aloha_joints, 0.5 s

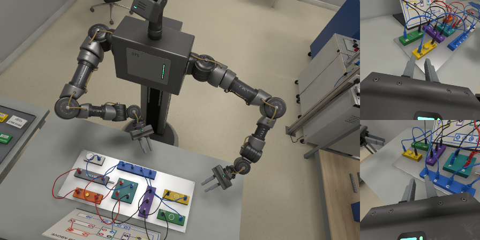R joints 71 7 -120 122 22 -74 -104, 424 107 947, 64 58 -51, 68 -74 1, 24. L joints 82 79 -120 96 -1 25 -114, 522 438 939, 55 -65 -52, -76 -65 0, 25. Torso joints 780. Base. Camera 885 224 1986, -56 0 -83, -24 96 16
[1.434, 1.377, -2.089, 1.675, -0.016, 0.444, -1.988, 0.22, 1.235, 0.130, -2.091, 2.126, 0.379, -1.297, -1.815, 0.22, 0.780, 0.000, 0.000, 0.000]

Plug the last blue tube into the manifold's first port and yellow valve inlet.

[1.434, 1.377, -2.089, 1.675, -0.017, 0.443, -1.987, 0.22, 1.235, 0.203, -2.066, 2.130, 0.255, -1.126, -1.794, 0.22, 0.780, 0.000, 0.000, 0.000]
